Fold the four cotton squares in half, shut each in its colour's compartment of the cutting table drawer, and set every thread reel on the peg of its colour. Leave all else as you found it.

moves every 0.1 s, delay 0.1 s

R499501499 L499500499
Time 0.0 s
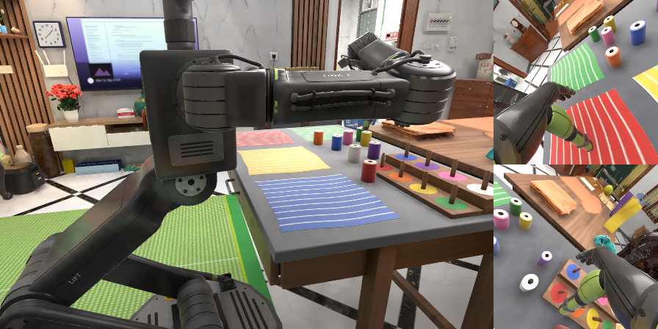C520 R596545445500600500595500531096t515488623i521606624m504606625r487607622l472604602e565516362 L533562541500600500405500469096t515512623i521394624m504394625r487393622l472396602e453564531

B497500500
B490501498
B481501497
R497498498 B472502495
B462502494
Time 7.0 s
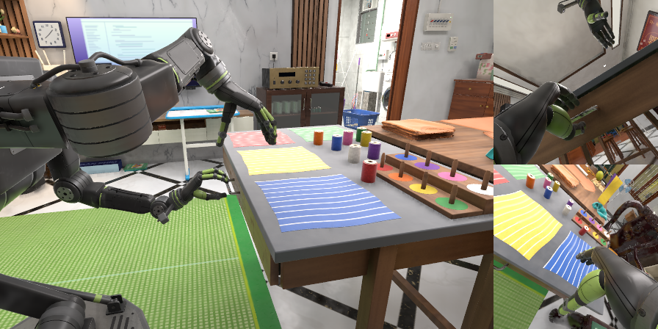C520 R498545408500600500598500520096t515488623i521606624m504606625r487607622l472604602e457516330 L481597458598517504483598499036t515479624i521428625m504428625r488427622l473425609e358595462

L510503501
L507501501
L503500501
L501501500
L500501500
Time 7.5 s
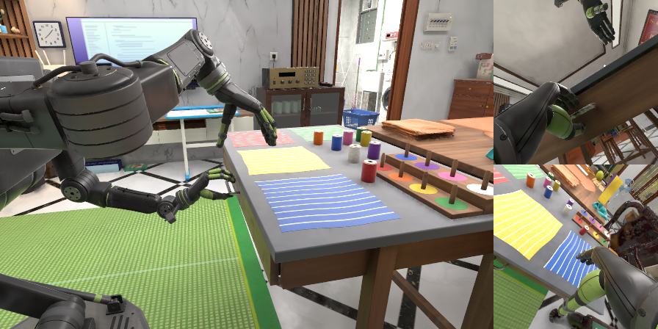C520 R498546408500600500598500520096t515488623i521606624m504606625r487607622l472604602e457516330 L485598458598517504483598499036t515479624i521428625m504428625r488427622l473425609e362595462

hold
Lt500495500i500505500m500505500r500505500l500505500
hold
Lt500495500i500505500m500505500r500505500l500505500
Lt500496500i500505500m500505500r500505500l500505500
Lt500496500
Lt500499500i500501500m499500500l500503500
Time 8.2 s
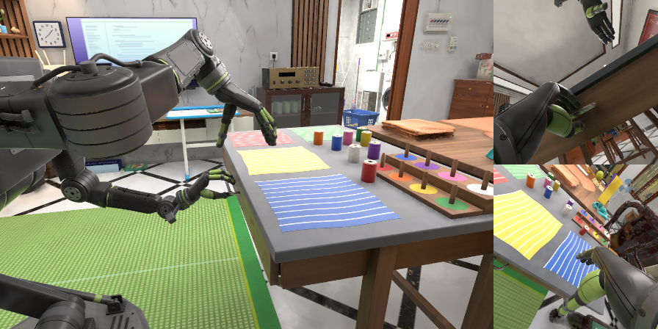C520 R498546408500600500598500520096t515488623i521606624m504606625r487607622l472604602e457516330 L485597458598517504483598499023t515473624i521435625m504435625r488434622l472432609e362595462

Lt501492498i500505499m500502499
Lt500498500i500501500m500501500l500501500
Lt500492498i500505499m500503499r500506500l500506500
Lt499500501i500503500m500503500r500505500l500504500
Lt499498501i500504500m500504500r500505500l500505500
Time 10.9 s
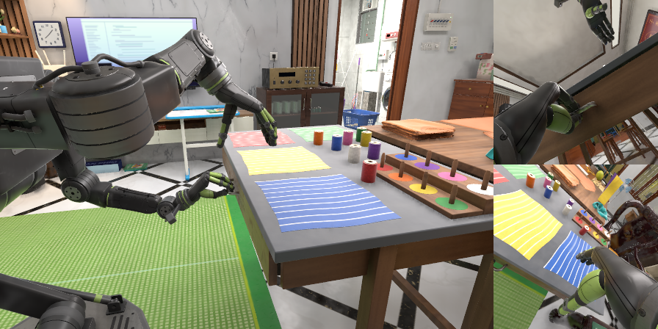C520 R498546408500600500598500520096t515488623i521606624m504606625r487607622l472604602e457516329 L484598458598518504482598499000t516461622i521451625m506455622r488453622l471449610e360595462

L477499495
L475499495
L475499494
L475499494
L476499495
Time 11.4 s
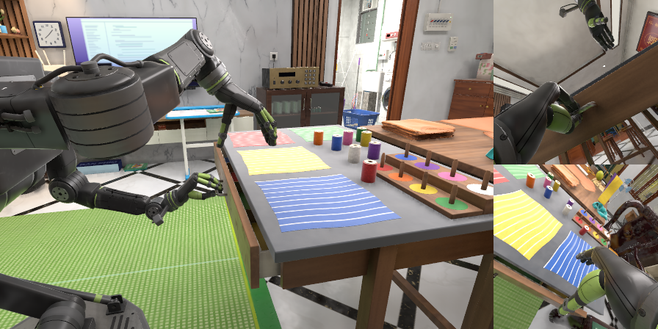C520 R498546408500600500598500520096t515488623i521606624m504606625r487607622l472604602e457516329 L473598456598518504482598499000t516461622i521451625m506455622r488453622l471449610e349594461

L476499495
L475499494
L475499494
L475499494
L475499494
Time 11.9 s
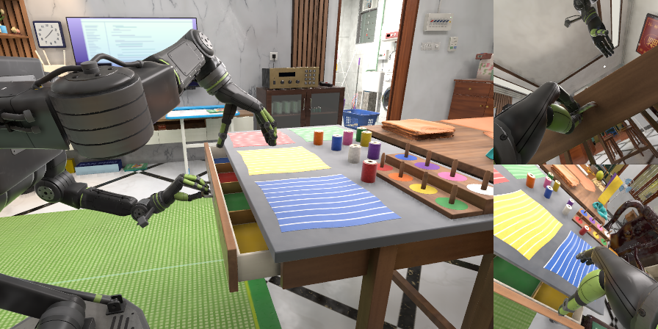C520 R498546408500600500598500520096t515488623i521606624m504606625r487607622l472604602e457516330 L463598454598518504482598499000t516461622i521451625m506455622r488453622l471449610e339593461

L475499494
L475499494
L475499494
L476499495
L479499495
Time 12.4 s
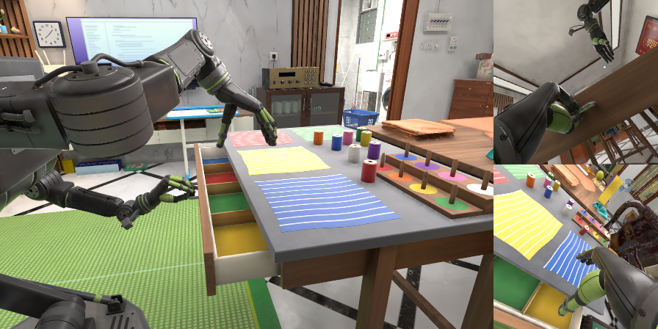C520 R498546408500600500598500520096t515488623i521606624m504606625r487607622l472604602e457516330 L452598452598518504482598499000t516461622i521451625m506455622r488453622l471449610e329590460

L483499496
L486499496
L490499497
hold
L494499498
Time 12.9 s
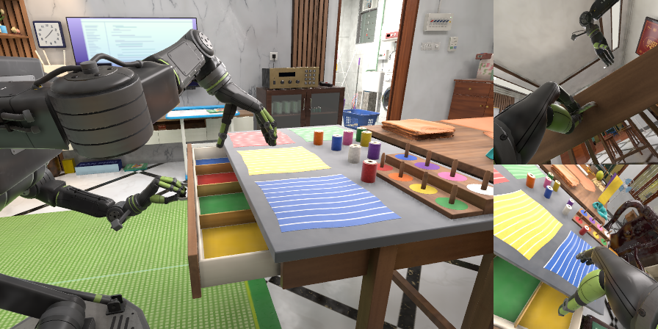C520 R498546408500600500598500520096t515488623i521606624m504606625r487607622l472604602e457516330 L447598451598517504483598499000t516461622i521451625m506455622r488453622l471449610e326589459

hold
L495499498
hold
L494499498
L492500497
L490500497
L489500497
L489500497
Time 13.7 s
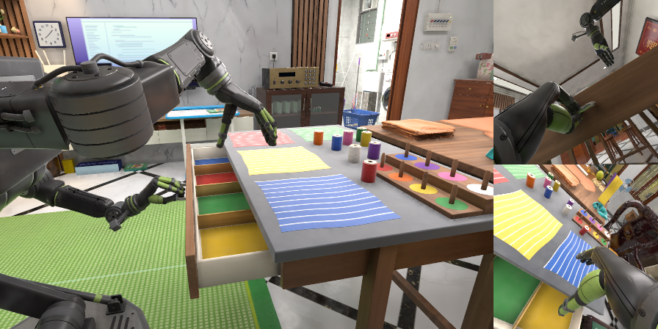C520 R498546408500600500598500520096t515488623i521606624m504606625r487607622l472604602e457516330 L445598451598517504483598499000t516461622i521451625m506455622r488453622l471449610e324588459

L489499496
L489499497
L490500497
L490499497
L490499497
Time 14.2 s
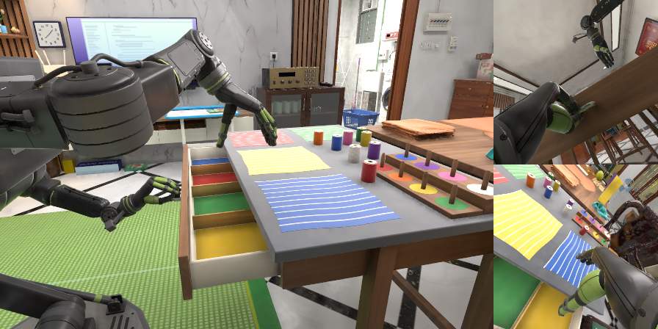C520 R498546408500600500598500520096t515488623i521606624m504606625r487607622l472604602e457516330 L442598450598517504483598499000t516461622i521451625m506455622r488453622l471449610e322587459

L489500497
L489500497
L489500497
L489500497
L489500497
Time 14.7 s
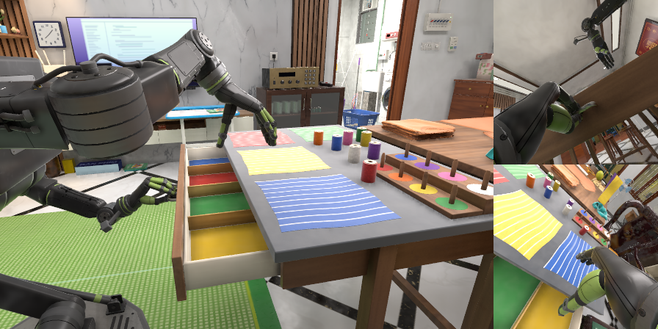C520 R498546408500600500598500520096t515488623i521606624m504606625r487607622l472604602e457516330 L439598450598517504483598499000t516460622i521451625m506455622r488453622l471449610e320586459

L489500497
L489500497
L490500497
L490500497
L489500497
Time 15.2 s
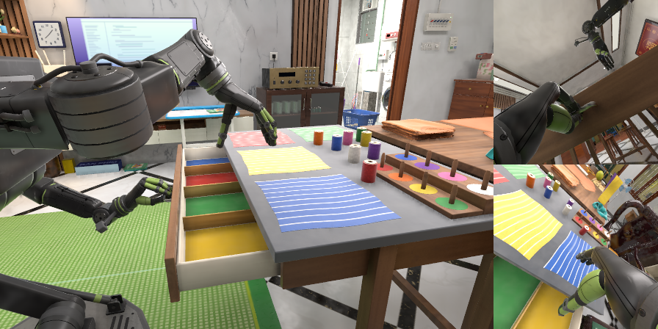C520 R498546408500600500598500520096t515488623i521606624m504606625r487607622l472604602e457516330 L436598449598517504483598499000t516460622i521451625m506455622r488453622l471449610e317584459

L488500497
L488500497
L489500497
L489500497
L489501496
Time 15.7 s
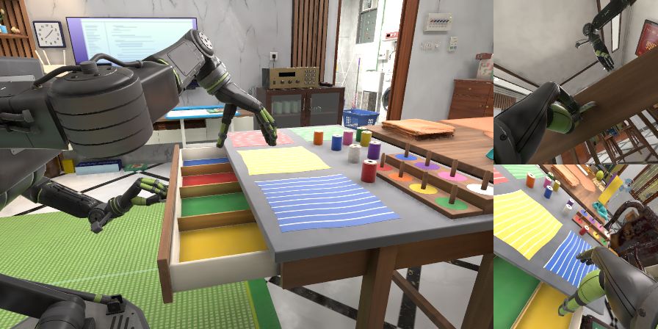C520 R498546408500600500598500520096t515488623i521606624m504606625r487607622l472604602e457516330 L433598449598517504483598499000t516460622i521451625m506455622r488453622l471449610e315583459

L489501496
L490500496
L490500496
L490500496
L489500496
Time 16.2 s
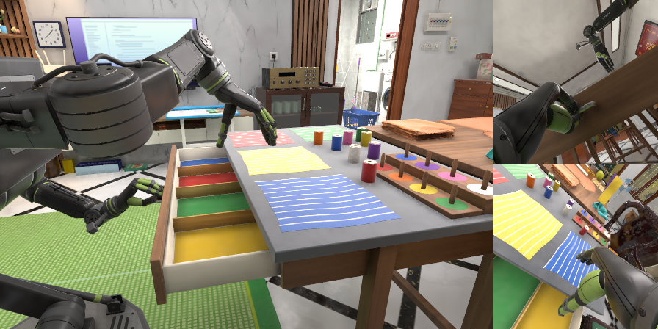C520 R498546408500600500598500520096t515488623i521606624m504606625r487607622l472604602e457516330 L430598448598517504483598499000t516460622i521451625m506455622r488453622l471449610e313582459

L489500496
L490500496
L490500497
L489500497
L489500497
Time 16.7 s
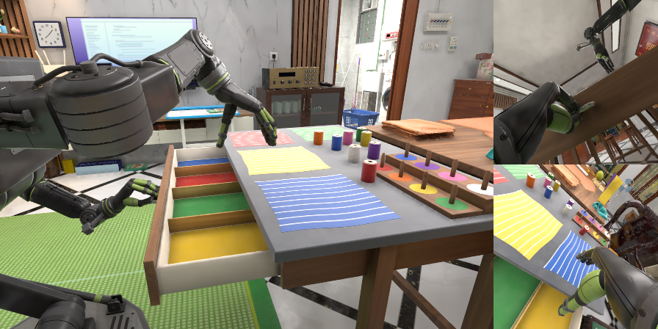C520 R498546408500600500598500520096t515488623i521606624m504606625r487607622l472604602e457516330 L427598448598517504483598499000t516460622i521451625m506455622r488453622l471449610e310580458

L489500497
L489500497
L489500497
L489500497
L489499497
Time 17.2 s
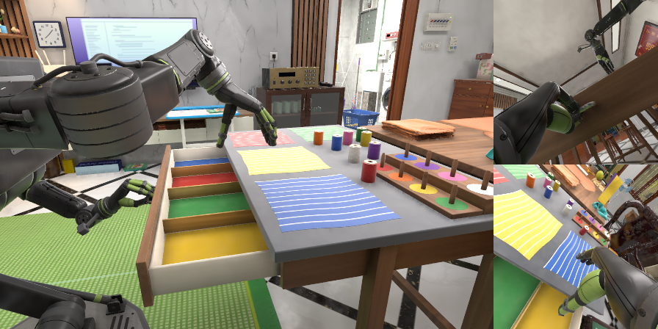C520 R498546408500600500598500520096t515488623i521606624m504606625r487607622l472604602e457516330 L424598447598517504483598499000t516460622i521451625m506455622r488453622l471449610e308578458

L489499497
L489499497
L489499497
L488499497
L489499497
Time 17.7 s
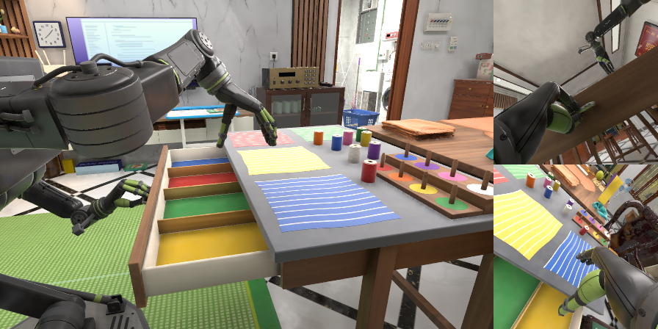C520 R498546408500600500598500520096t515488623i521606624m504606625r487607622l472604602e457516330 L421598447598517504483598499000t516461623i521451625m506455622r488453622l471449610e306577458

L489499497
L489499497
L489499497
L489499497
L489499497
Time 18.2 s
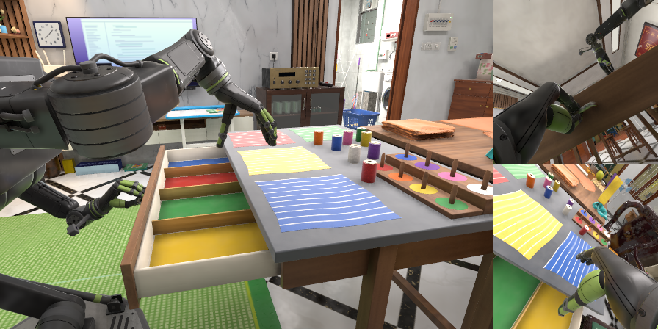C520 R498546408500600500598500520096t515488623i521606624m504606625r487607622l472604602e457516330 L417598446598517504483598499000t516461623i521451625m506455622r488453622l471449610e304575458

L489499497l503504499
L489499497
L489499497
L489500497
L489499497
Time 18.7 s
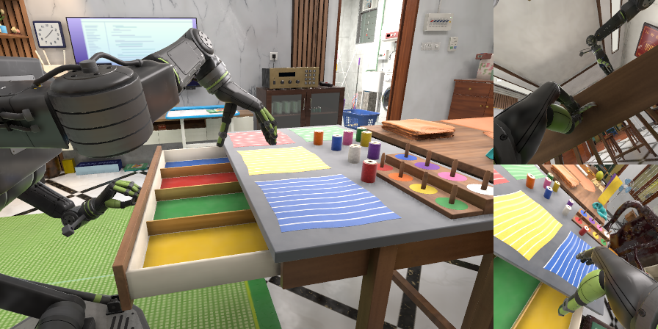C520 R498546408500600500598500520096t515488623i521606624m504606625r487607622l472604602e457516330 L414598445598517504483598500000t516461623i521451625m506455622r488453622l472449610e302573458

L489500497
L489500497
L489500497
L489500497
L489500497t505464479l501504498
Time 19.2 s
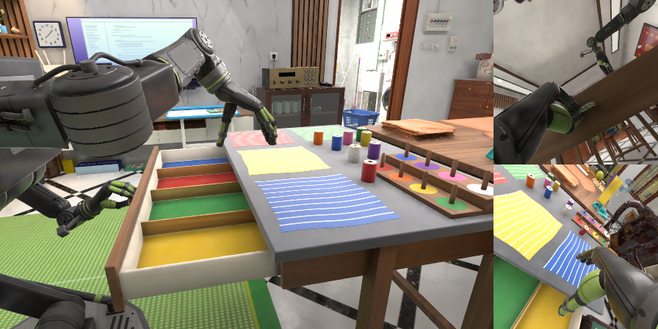C520 R498545408500600500598500520096t515488623i521606624m504606625r487607622l472604602e457516330 L411598445598518504482598500000t516461623i521451625m506455622r488453622l472449610e301571458

L489500497
L489500497
L489500497
L489500497
L490500497
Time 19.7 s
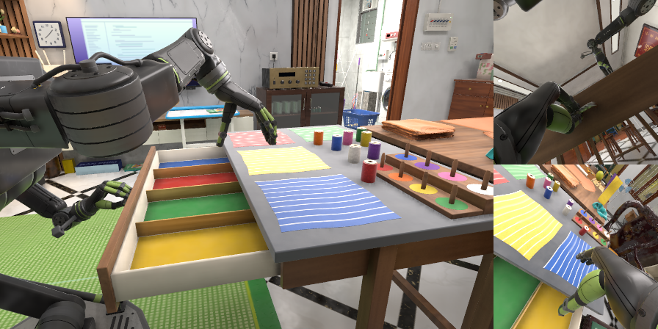C520 R498545408500600500598500520096t515488623i521606624m504606625r487607622l472604602e457516330 L408598444598518504482598500000t516461623i521451625m506456622r488453622l471450610e299570458

L490500497
L489500497
L489500497
L489500497
L490500497
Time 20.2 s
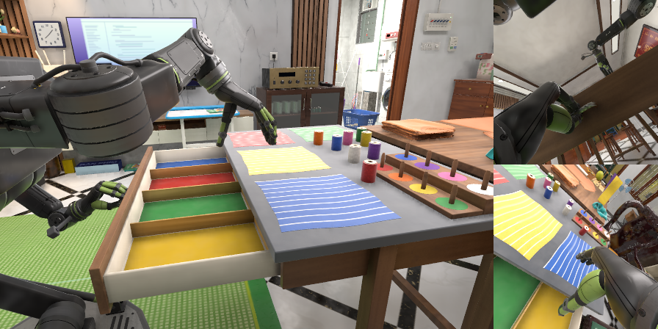C520 R498545408500600500598500520096t515488623i521606624m504606625r487607622l472604602e457516330 L405598444598518504482598500000t516461623i521451625m506456622r488453622l471450610e297568458

L491500497
hold
hold
hold
L499501499500500500500
hold
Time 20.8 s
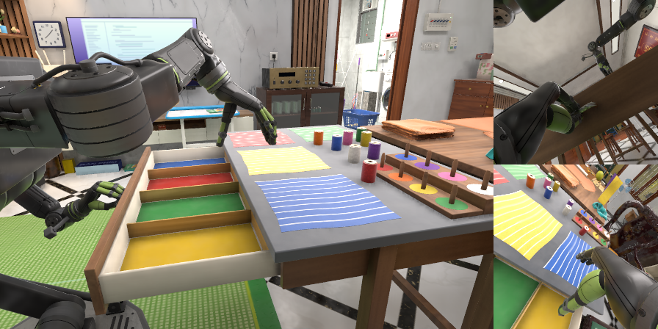C520 R498545408500600500598500520096t515488623i521606624m504606625r487607622l472604602e457516330 L404598443598518504482598500000t516461623i521451625m506456622r488453622l471450610e297568458

Lt505463478m499505497
hold
L500501500500500500500
hold
hold
hold
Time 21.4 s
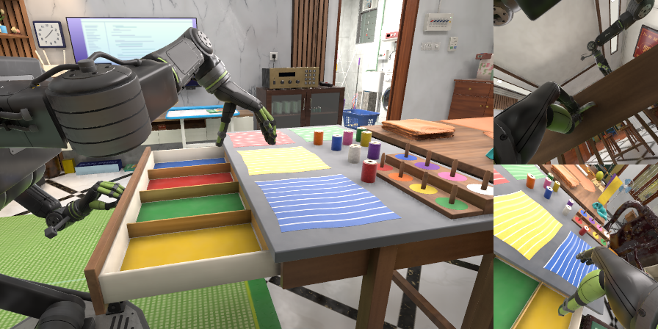C520 R497545408500600500598500520096t515488623i521606624m504606625r487607622l472604602e457516330 L404598443598518503482598500000t516461622i521452625m506456621r488453622l472451609e297568458

L500501500500500500500
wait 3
Lt504464480i497522489l501501500
Lt501482492i498511495m499502499
Lt500501500i500499500m500499500l500499500
Lt500502500i501497500m501497500r500497500l499498500
Lt500503500i502495501m501495501r500495500l500496500
Lt500508500i501489500m502488502r500486501l499485500
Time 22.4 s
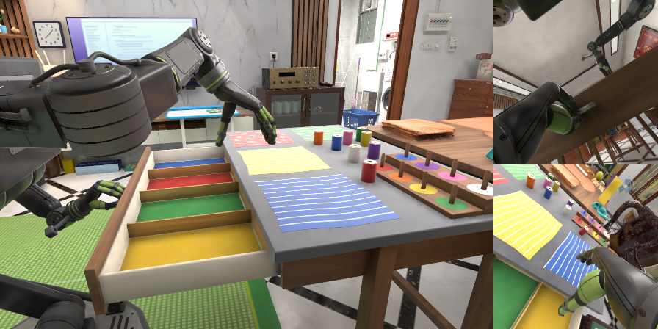C520 R497545408500600500598500520096t515488623i521606624m504606625r487607622l472604602e457516330 L404597443598517504483598500000t516465623i521451625m507453622r488450622l471449609e297568458

Lt499509501i501486501m500489502r500489500l501487500
Lt499509501i500488501m499489502r500492499
Lt499501501i500492501m497492502r500493499l501494500
Lm498494501r500495500
Lm498496501
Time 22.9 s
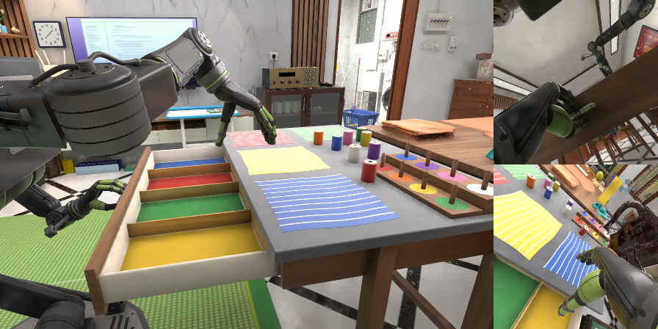C520 R497545408500600500598500520096t515488623i521606624m504606625r487607622l472604602e457516330 L404597443598518504482598500021t515473624i521436626m505438625r488436621l472434609e297567458

Lt500508500i500490500m499488500r500489500l500489500
hold
hold
Lm499494501r500497500
hold
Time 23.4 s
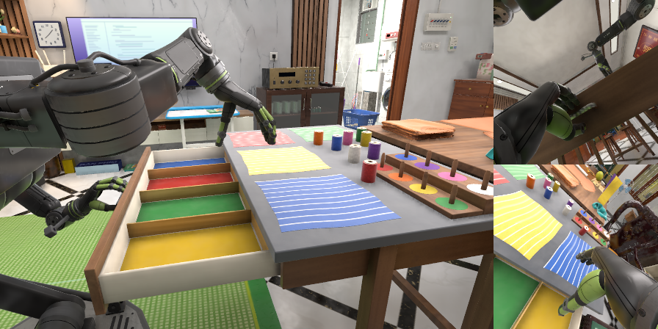C520 R497545408500600500598500520096t515488623i521606624m504606625r487607622l472604602e457516330 L404597443598518504482598500039t515480624i521426626m504427625r488425621l472423609e297567458

Lm499496501
Lm500496501
Lm500496501
Lm500496501
hold
Lm500496501
L498503499
L492503497499499499500m500496501
L488504497m500499500
L487506498m500502500
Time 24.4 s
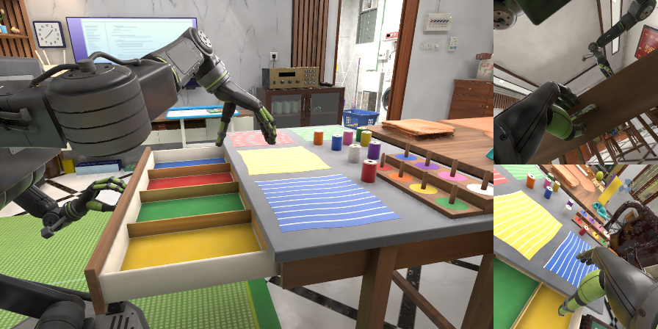C520 R497545408500600500598500520096t515488623i521606624m504606625r487607622l472604602e457516330 L400597443598517504483599499042t515481624i521426626m504423626r488425621l472423609e296566457

L488506498m500503500
L488505497
L490505497
L492505498500500499500
L496504499
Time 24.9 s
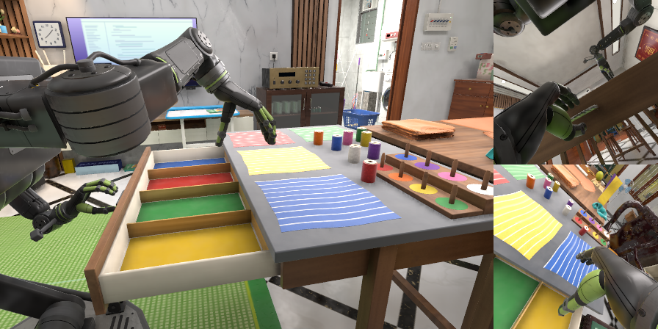C520 R497545408500600500598500520096t515488623i521606624m504606625r487607622l472604602e457516330 L394598442599516504484599499040t515481624i521426626m504425626r488425621l472423609e294563457

hold
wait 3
L501505500
L501507499
hold
hold
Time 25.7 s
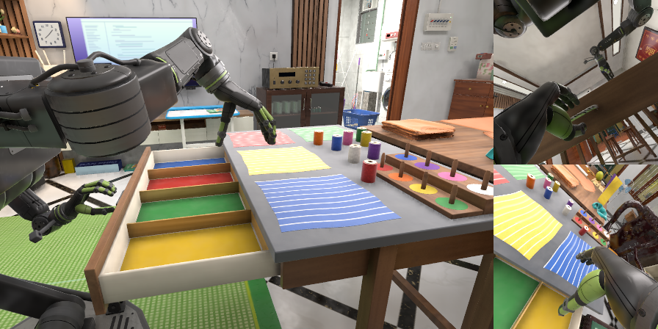C520 R497545408500600500598500520096t515488623i521606624m504606625r487607622l472604602e457516330 L394599441599516504484599499040t515481624i521426626m504425626r488425621l472423609e294564457

hold
R501502500 L500502500
R501497500e500493500 L500497500e500493500
R500489500e500485500 L501489500e500485500
R500483500e500480500 L501483500e499479500
R501479500e500477500 L500479500e498477501
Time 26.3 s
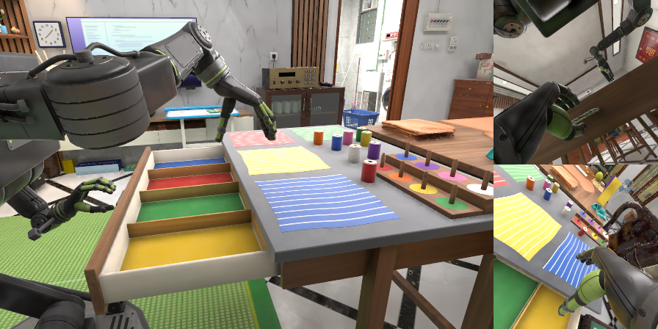C520 R497540408500600500598500520096t515488623i521606624m504606625r487607622l472604602e457510330 L394594441599516504484599499040t515481624i521426626m504425626r488425621l472423609e294558457

R501480500e500478500 L500480500e498477501
R500483500e500480500 L501482500e499479500
R500485500e500481500 L501483500e500480500
R501485499e500481500 L500485500e501481500
R501489499e500483499 L500489500e503483499
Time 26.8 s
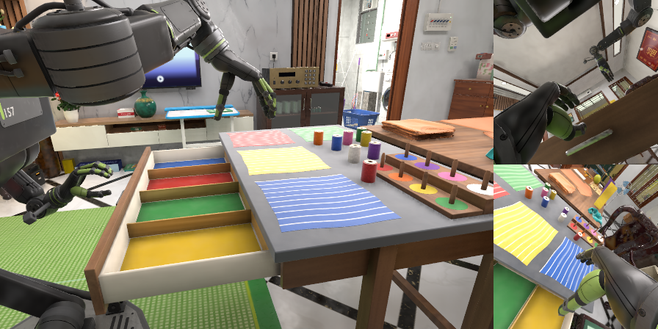C520 R497527408500600500598500520096t515488623i521606624m504606625r487607622l472604602e457498330 L394582441599516504484599499040t515481624i521426626m504425626r488425621l472423609e293546457

Re500490499 Le503491499
R500503500
R500504500
hold
hold
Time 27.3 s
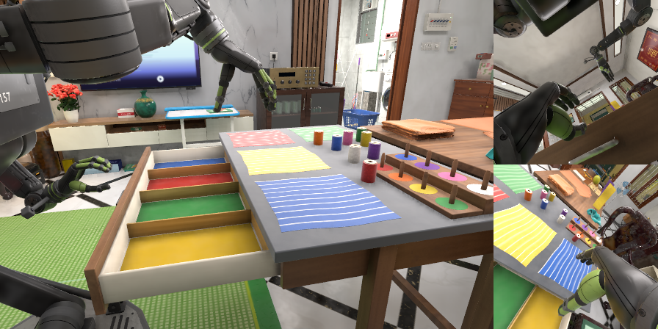C520 R497525408500600500598500520096t515488623i521606624m504606625r487607622l472604602e457496330 L394579441599516504484599499040t515481624i521426626m504425626r488425621l472423609e294544457

hold
hold
R499506499500500501500
R497509499501499503500
R496511499501499505500
R494513498502498506500e500501495
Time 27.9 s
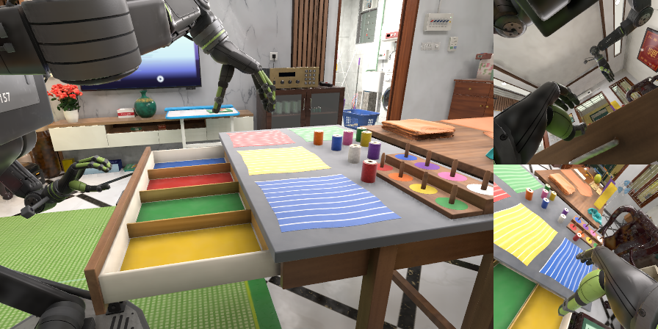C520 R496526408497600501598503520096t515488623i521606624m504606625r487607622l472604602e457497329 L394579441599516504484599499040t515481624i521426626m504425626r488425621l472423609e294544457

R492516497502498508500e499501492
R490518497503498510500e499503492
R487520497503498511500e498504490
R485521496504498512500e498505490
R483521496505498514500e497505487
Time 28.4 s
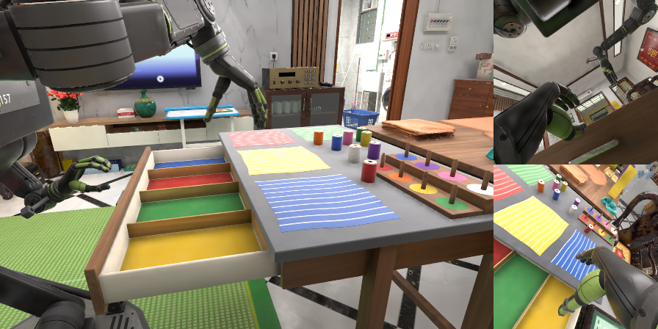C520 R490534406480598505595519525096t515488623i521606624m504606625r487607622l472604602e456498324 L394579441599516504484599499040t515481624i521426626m504425626r488425621l472423609e294544457

R480522496506498516500e497505487
R479520496507498517500e496507486
R477519496508499518500e495508484
R476517496509501520500e494506482
R474516495510502521500e494508483
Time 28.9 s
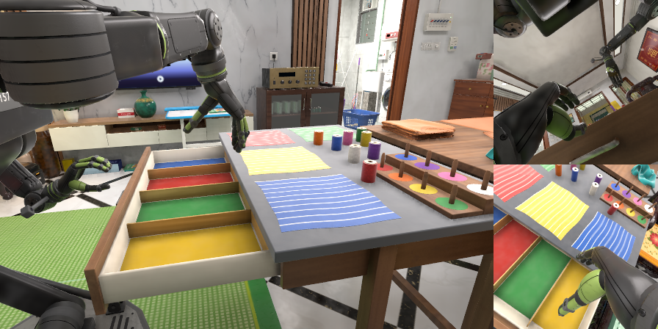C520 R476543405450585517584544531096t515488623i521606624m504606625r487607622l472604602e454502316 L394579441599516504484599499040t515481624i521426626m504425626r488425621l472423609e294544457

R475511496511503522500e493507482
R475508496512504523500e492507481
R477504496513506523500e491507481
R480501496514508524500e489508479
R484497496514511525500e488507479
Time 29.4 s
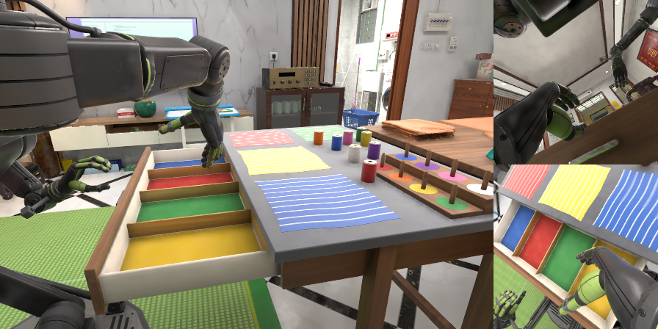C520 R461544403422550538563568538096t515488623i521606624m504606625r487607622l472604602e449506305 L394579441599516504484599499040t515481624i521426626m504425626r488425621l472423609e294544457

R489495495514513526500e488507480
R495492495514515526500e487506479
R502490495515517526500e486506479
R509486496515519525500e486505481
R518482498515522525500e487503484
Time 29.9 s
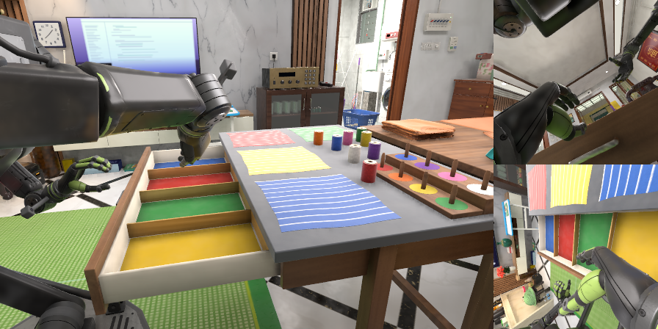C520 R458536402426496568538580546096t515488623i521606624m504606625r487607622l472604602e441509294 L394579441599516504484599499040t515481624i521426626m504425626r488425621l472423609e294544457

R528475503515523525500e491502490
R536468510516524524500e497501497
R543462514516525524500e502500502
R547459515516525526500e505499506
R548461513515524527500e507499509
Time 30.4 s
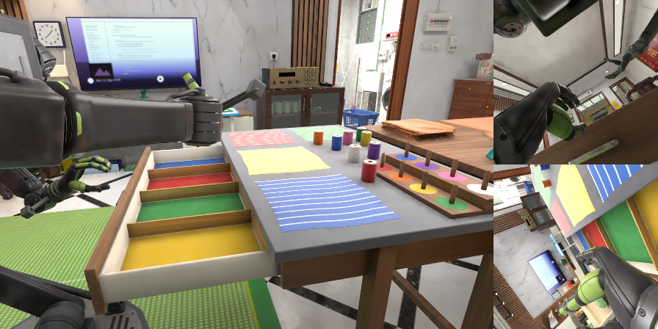C520 R479515406476449582523579556096t515488623i521606624m504606625r487607622l472604602e440509292 L394579441599516504484599499040t515481624i521426626m504425626r488425621l472423609e294544457

R546469510513522529500e508498510
R543479507511520531500e508498510
R539487506509518533500e508498511
R532496505507516534500e507498510
R525504505505513535500
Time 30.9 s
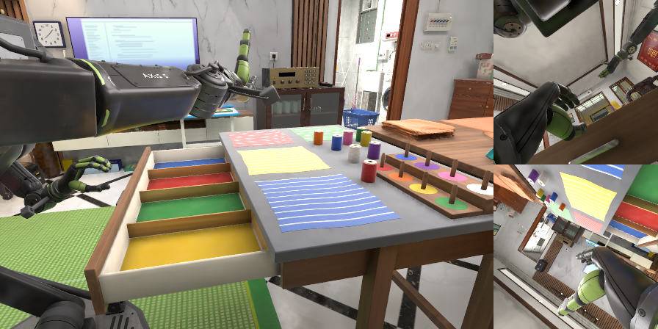C520 R505500409541437566503574568096t515488623i521606624m504606625r487607622l472604602e445508298 L394579441599516504484599499040t515481624i521426626m504425626r488425621l472423609e294544457

R517512507503511536500
R508516509502508536500e507499512
R499521510500505535500e506500511
R491524512498503536500e506499511
R486526512497503538500e507499513
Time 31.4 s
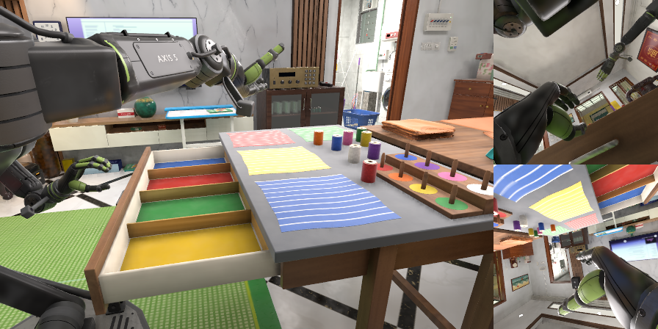C520 R512509413581479555467561572096t515488623i521606624m504606625r487607622l472604602e448507304 L394579441599516504484599499040t515481624i521426626m504425626r488425621l472423609e294544457

R484527512496504540500e508502517
R486525510496506538500e508506520
R489523506496509536500e508509522
R493523503496511534500e507511522
R494521501496512532500e505512522
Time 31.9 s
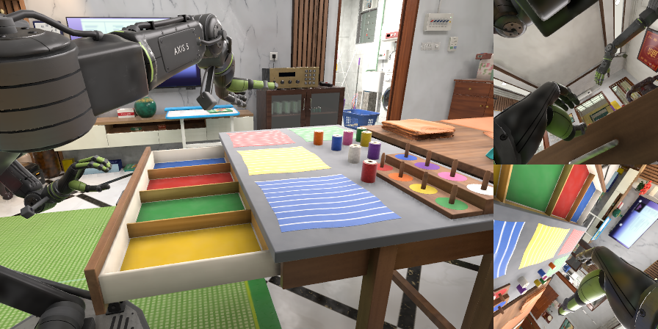C520 R504523418579542544441531575096t515488623i521606624m504606625r487607622l472604602e452510315 L394579441599516504484599499040t515481624i521426626m504425626r488425621l472423609e294544457

R493519499496513530500e504512522
R492519498495513529500e503512520
R490518497495513528500e502512520
R488515497495512526500e501512518
R487514497495511524500e500510517
